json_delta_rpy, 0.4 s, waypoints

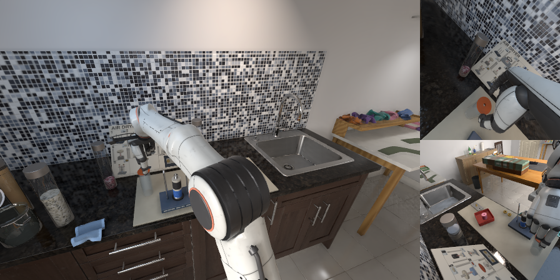R 717 286 160, -1 0 -100, 93 35 -1, 43, tips 22 22 176, 22 111 178, 9 62 105, -14 57 94, -30 56 85. Camera 31 137 618, 86 -20 -46, -23 -97 0

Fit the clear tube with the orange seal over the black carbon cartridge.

{"arm": {"position": {"x": -0.4, "y": -0.8, "z": -5.8}, "rotation": {"roll": 0.0, "pitch": -0.1, "yaw": 0.0}, "grip": 0.27, "thumb": {"thumb_x": 0.0, "thumb_y": 7.0, "thumb_z": 0.0}, "index": {"index_x": 0.0, "index_y": -5.0, "index_z": 0.0}, "middle": {"middle_x": -0.8, "middle_y": -0.2, "middle_z": -0.5}, "ring": {"ring_x": 0.0, "ring_y": 0.0, "ring_z": -2.0}, "little": {"little_x": 0.1, "little_y": 0.0, "little_z": -0.7}}}
